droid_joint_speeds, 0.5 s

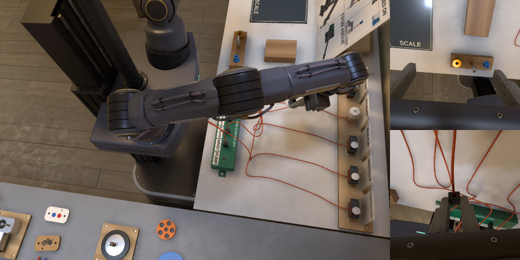R joints -9 64 14 59 -16 91 13, 498 -33 121, -49 7 -87, 22 -95 -20, 15. L joints 3 3 -1 104 -21 73 3, 379 306 281, 0 0 -100, 0 -100 0, 110. Torso joints 530. Base. Camera 421 -554 1009, -21 40 -89, 97 17 -15

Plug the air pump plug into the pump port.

[0.34, -0.77, 0.27, 0.70, 0.00, -0.37, -0.75, 1.00, 0.00, 0.00, 0.00, 0.00, 0.00, 0.00, 0.00, 0.00, 0.000, 0.000, 0.000, 0.000]
